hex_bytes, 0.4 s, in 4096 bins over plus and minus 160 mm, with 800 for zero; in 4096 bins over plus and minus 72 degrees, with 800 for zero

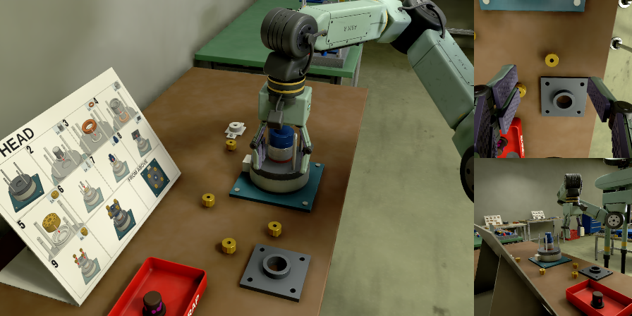R 80 468 704, 0 100 1, 95 0 -31, 73. Base. Camera 643, 0 55 84, 100 1 0

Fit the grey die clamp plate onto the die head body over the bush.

4348D9A67800800800651800800800
